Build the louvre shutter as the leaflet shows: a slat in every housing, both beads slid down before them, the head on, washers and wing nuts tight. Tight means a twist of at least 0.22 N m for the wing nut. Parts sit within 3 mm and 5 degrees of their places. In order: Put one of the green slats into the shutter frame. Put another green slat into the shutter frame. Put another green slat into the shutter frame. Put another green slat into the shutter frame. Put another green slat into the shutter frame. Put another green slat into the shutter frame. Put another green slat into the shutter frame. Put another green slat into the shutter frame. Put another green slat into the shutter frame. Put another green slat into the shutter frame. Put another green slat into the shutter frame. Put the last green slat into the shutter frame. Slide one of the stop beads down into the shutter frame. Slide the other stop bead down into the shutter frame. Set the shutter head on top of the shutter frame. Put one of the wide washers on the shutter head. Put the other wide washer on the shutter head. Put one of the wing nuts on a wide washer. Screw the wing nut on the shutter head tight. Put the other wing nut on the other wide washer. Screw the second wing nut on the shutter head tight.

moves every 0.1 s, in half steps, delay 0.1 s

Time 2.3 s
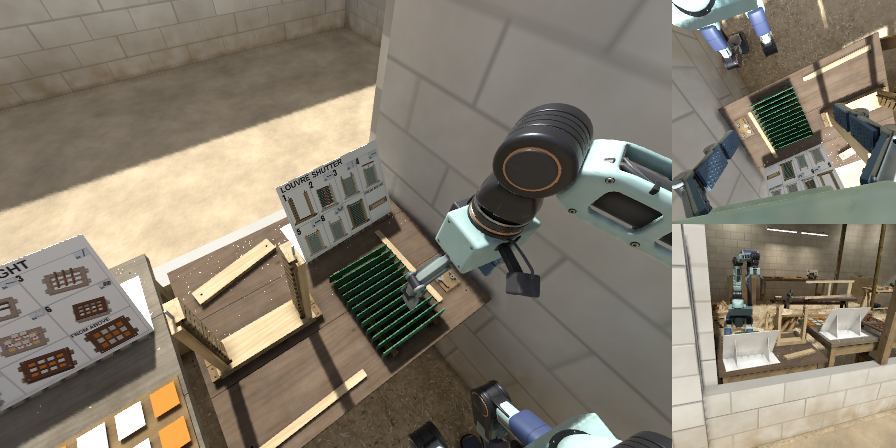C552 R549613307500600500408500460138e616560253

hold
B505500502
B518501508
B534502515
B547503520
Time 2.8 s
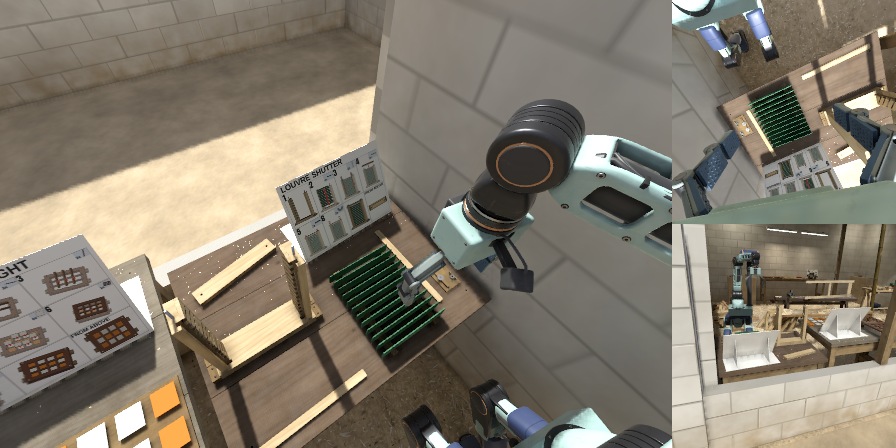C552 R546613309499600500409499459138e614560255

B551503522
B547503521
B537503517
B520502509
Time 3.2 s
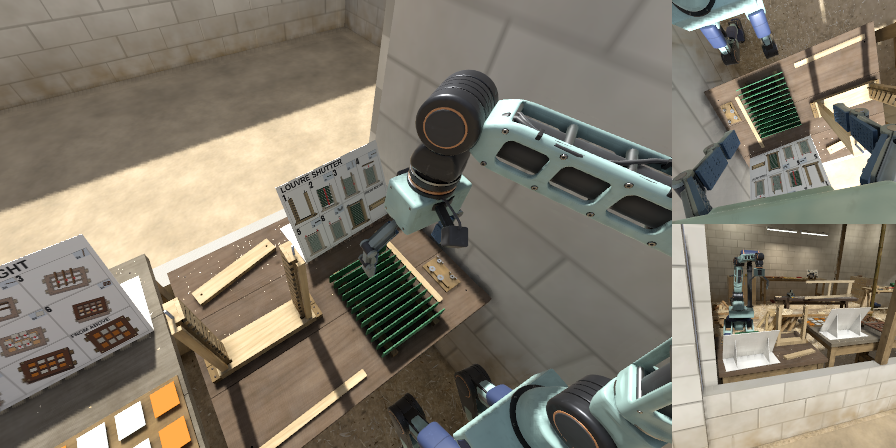C552 R532614323500600499412500453138e604560273

hold
hold
hold
hold
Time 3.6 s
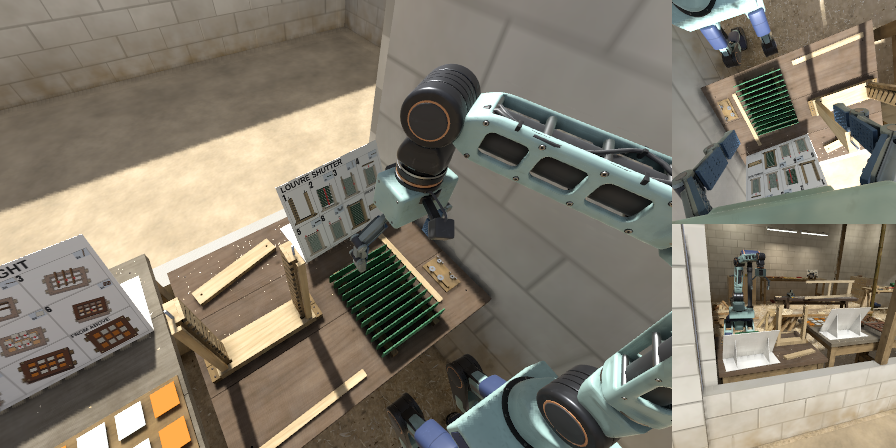C552 R530613324500600500412500452138e600560277

hold
hold
R506524501500510500460
R509548503500522500460
R512560504502528499460
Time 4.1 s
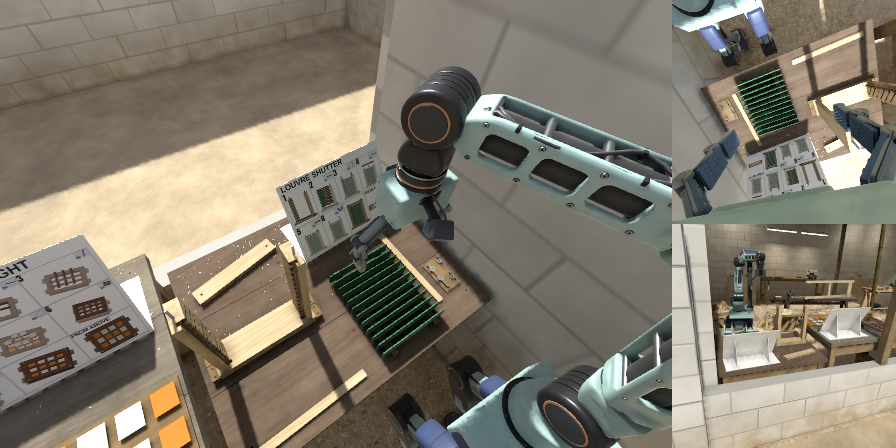C552 R530615325500600499411500455138e601560276

R514562502500530497460
R516568501499532498460
R517570503500534500460
R520572501502536499460
